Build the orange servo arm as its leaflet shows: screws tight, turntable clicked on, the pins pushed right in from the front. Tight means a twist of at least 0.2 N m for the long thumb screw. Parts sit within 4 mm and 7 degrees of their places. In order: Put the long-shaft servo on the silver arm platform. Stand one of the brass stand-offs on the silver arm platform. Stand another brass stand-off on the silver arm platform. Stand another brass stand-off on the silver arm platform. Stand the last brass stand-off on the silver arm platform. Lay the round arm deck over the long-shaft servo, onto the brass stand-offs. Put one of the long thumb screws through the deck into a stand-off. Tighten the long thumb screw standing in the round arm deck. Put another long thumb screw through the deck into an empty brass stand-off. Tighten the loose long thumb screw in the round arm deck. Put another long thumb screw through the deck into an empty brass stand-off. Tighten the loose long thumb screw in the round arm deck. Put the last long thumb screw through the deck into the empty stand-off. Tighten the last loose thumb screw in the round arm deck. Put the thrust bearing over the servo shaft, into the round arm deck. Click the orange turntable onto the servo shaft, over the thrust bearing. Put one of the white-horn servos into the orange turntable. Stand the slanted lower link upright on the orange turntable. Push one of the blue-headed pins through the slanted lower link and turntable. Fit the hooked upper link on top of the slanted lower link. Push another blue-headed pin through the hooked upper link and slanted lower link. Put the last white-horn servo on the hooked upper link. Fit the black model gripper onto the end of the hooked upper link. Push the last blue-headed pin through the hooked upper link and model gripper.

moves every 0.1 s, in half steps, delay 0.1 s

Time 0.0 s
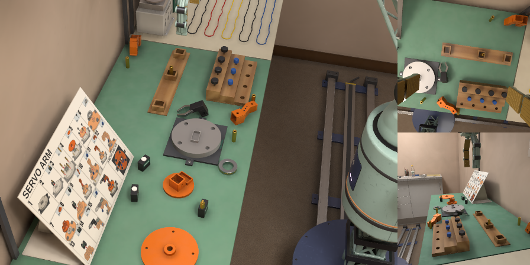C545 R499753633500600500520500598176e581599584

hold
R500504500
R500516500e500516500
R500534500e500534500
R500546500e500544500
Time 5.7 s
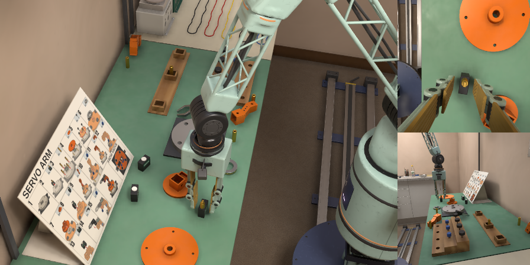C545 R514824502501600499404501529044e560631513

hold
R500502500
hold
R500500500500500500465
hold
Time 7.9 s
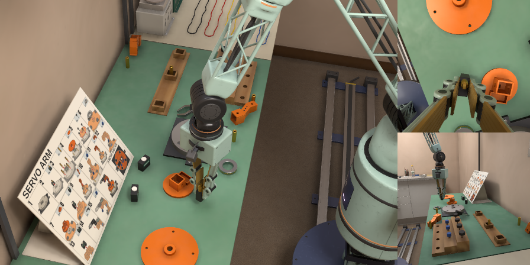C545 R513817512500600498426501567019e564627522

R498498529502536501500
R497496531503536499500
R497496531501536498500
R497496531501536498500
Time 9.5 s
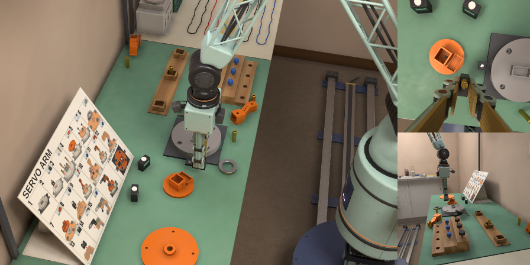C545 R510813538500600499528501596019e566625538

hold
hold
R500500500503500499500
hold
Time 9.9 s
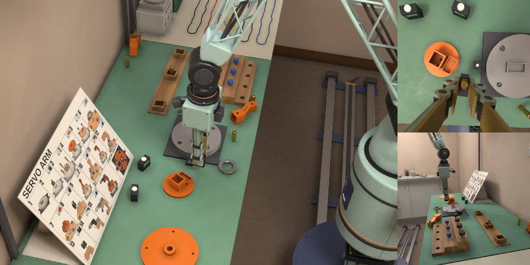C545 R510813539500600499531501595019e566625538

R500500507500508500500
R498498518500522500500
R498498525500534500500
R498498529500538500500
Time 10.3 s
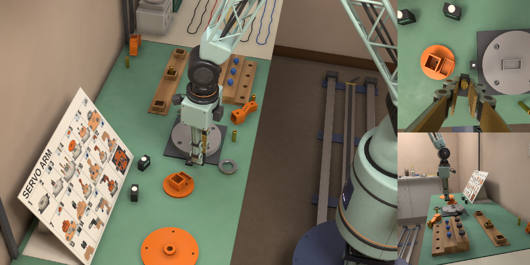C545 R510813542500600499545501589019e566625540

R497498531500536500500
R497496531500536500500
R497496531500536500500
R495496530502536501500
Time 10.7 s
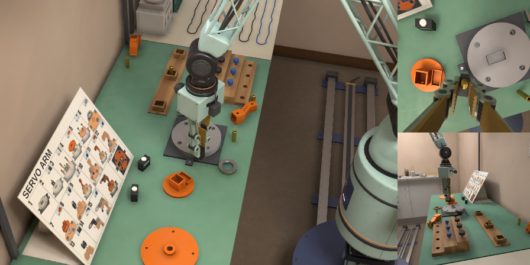C545 R509812549500600498568501573019e567625545

R495494530503536499500
R497494531503536499500
R499494531501536498500
R498494532500536500500
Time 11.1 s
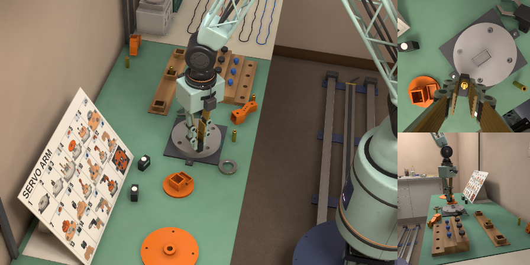C545 R509811556500600499586500551019e567625549

R498494532502536501500
R499496531503536499500
R499496531503536499500
R498494529500536500500
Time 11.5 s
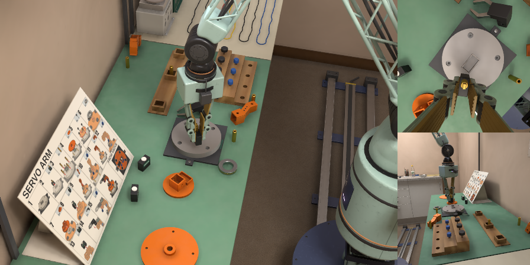C545 R508810563500600499597500525019e568625553

R496494528500536500500
R495496530501536498500
R496498528503536499500
R499498528502534501500
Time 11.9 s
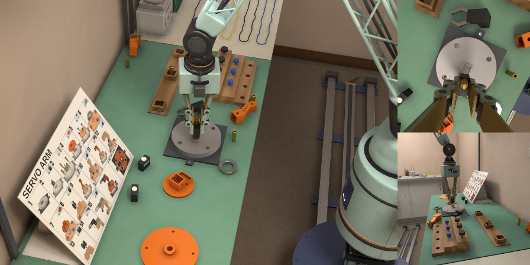C545 R507809569500600499600500498019e569625556

R499506523502530501500
R500514519500522500500
R499520509501514498500
R500518504
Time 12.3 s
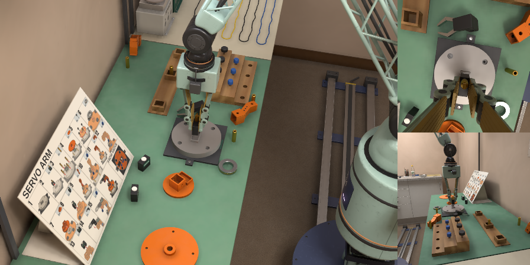C545 R507812573500600499598499480019e567627559

R499514502502502501500
hold
hold
hold
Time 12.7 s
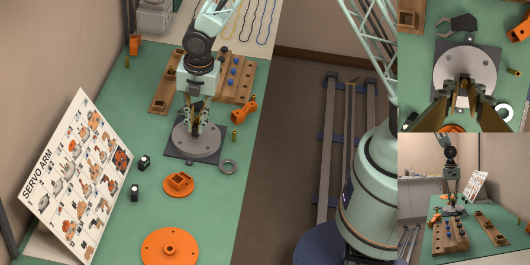C545 R507814574500600500598500479019e566627559

hold
R501502498
R502506497
R502510494
R502512494
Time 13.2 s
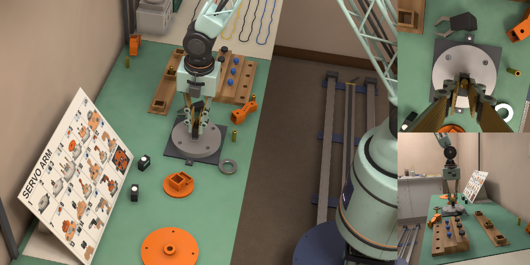C545 R508815573500600500598500479019e565628559

R500512496
R500514500
R500514500
R500510500
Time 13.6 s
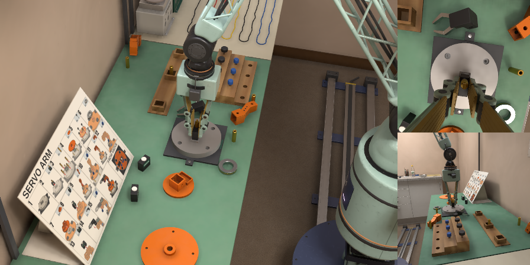C545 R508818572500600500598500479019e563630559

hold
hold
R499506497498498499514
R500506500498498499513
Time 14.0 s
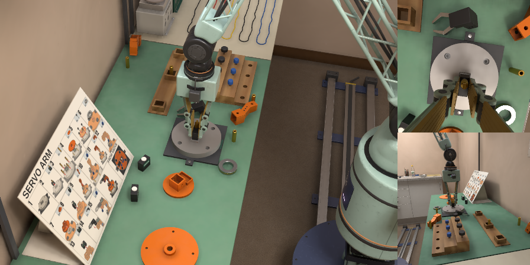C545 R508818572500600500598500480019e562630559

R500506500
hold
hold
hold
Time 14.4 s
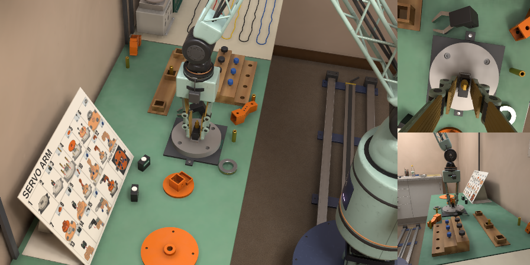C545 R508819572500600500598499480032e562630559

R500496500
R500488500
R500474500
R500458500
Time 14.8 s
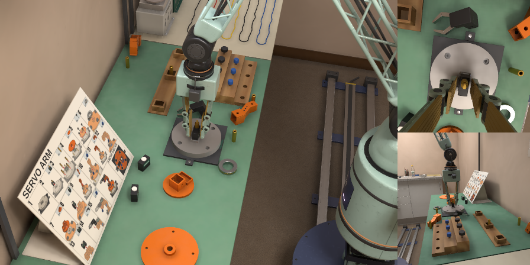C545 R508816572500600500598500480032e564628559

R500444500
R499434497
R506440499
R519456503
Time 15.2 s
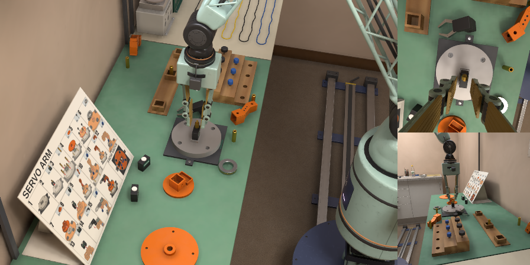C545 R508803572500600500598500480032e574621556

R541480507500500500506
R564506508
R579528510
R587544513
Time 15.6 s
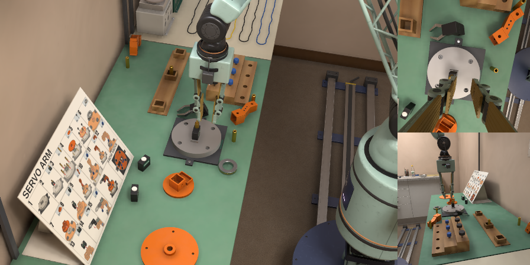C545 R521803574499600500598501480038e581618558

R587546513
R579542510
R559532507
R537518505
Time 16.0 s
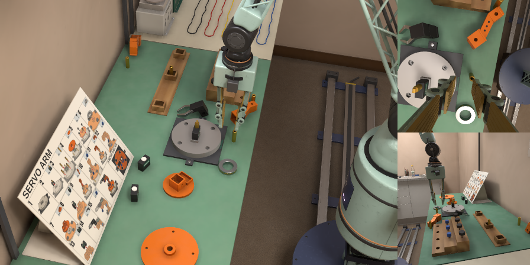C545 R537812576498600499598501480038e581618562

R519508503
R506502502
hold
hold
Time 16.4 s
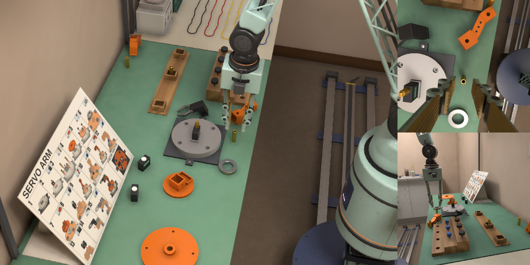C545 R540813576499600500598501480038e581618563

hold
R500510500
R500522500
R499536502
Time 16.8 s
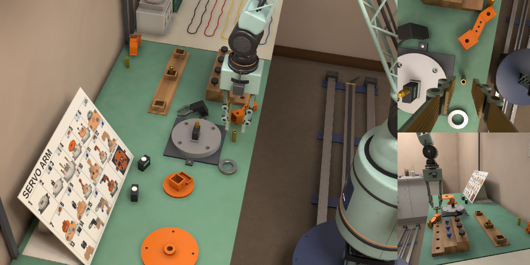C545 R539815576500600500598500480038e578620563

R499540502500502500500
R499534502
R499520502500500500500
R500508500
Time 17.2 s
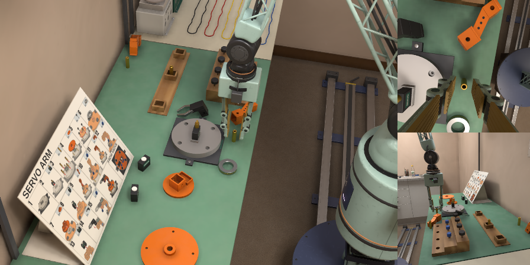C545 R539822577500600499598499479038e572625566

hold
hold
R500500500500500500462
R500500500
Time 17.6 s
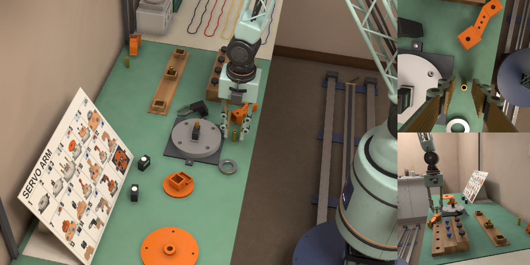C545 R539823577500600499598499480038e571625566

hold
hold
hold
hold
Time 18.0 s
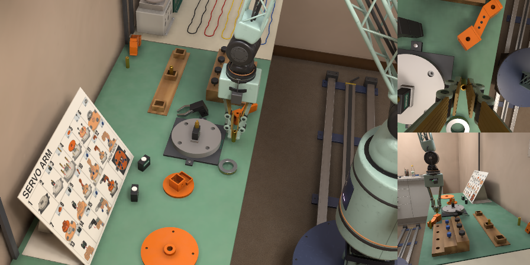C545 R539822577500600499598499480013e571625566

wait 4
R500492500
R500480500
R500462500
R498448499
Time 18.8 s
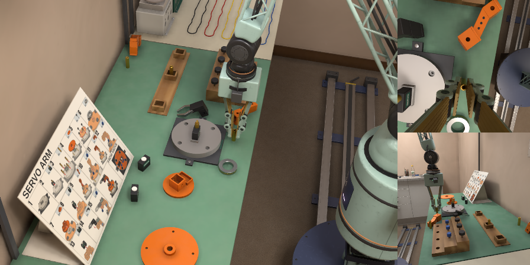C545 R539819577500600499598500480013e576622565

R489430498500498500500
R476418496500496500500
R460420491499492497500
R440434485499490497500
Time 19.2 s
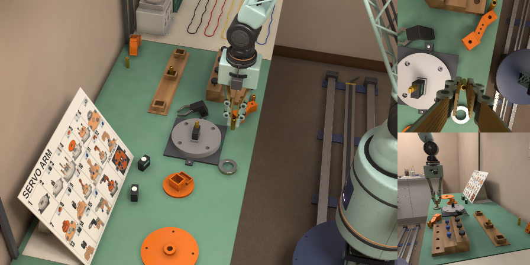C545 R536803576499600500598501482013e589614558

R419458481498488499500
R404478479498484499500
R396498476499484502500
R396512473498484503500
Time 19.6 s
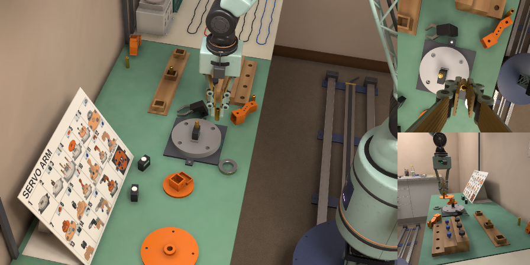C545 R518795572502600500600498492013e583616555

R409534475500484504500
R424556482500486504500
R440566485498490506500
R454566490498494506500
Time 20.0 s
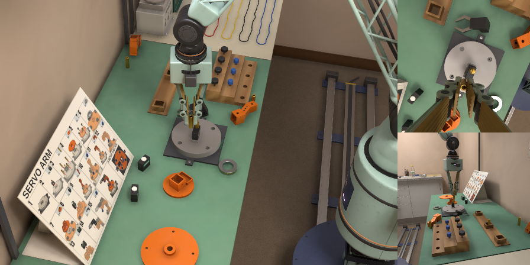C545 R499803567503600500600497503013e566626554

R473552494500496504500
R485534497
R496514500
hold
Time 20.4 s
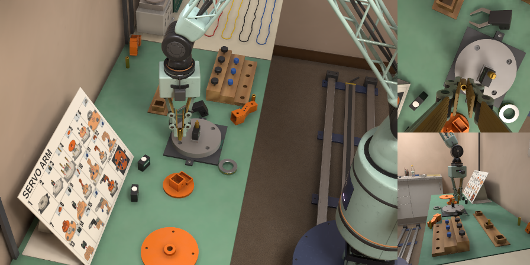C545 R494813566501600500600499505013e559631554

hold
hold
R501504498
R502506497499498502500
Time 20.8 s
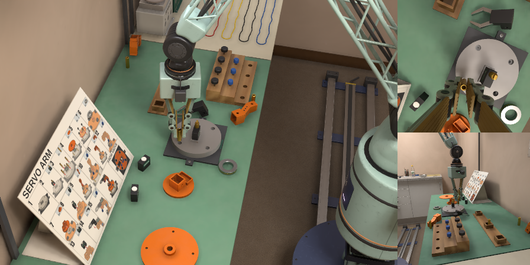C545 R494813566501600500600499505013e560631554

R500510496
R501512498499500502500
R501514498
R503510499
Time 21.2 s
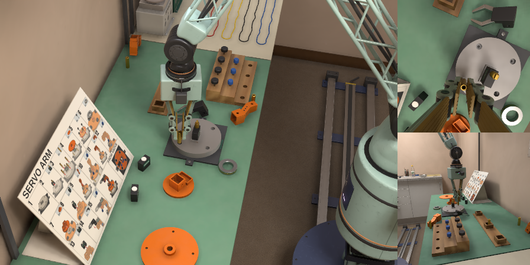C545 R494815566500600499600500506013e558632555

R501508498
R500506500
hold
hold
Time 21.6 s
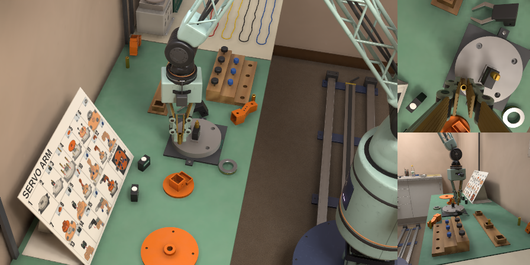C545 R495817566500600499600501506013e558633555

hold
R500504500
R501508498500500500514
R501506498500500500513
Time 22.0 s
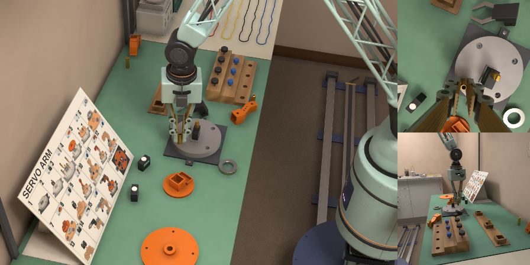C545 R495818566499600499600501506013e557633555

hold
hold
hold
R500492500
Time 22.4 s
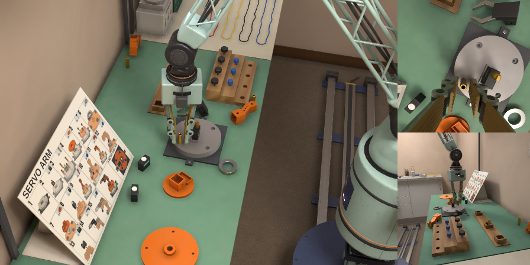C545 R495818565499600499600501506026e557633555

R500482500
R502464501
R503450502
R509442508
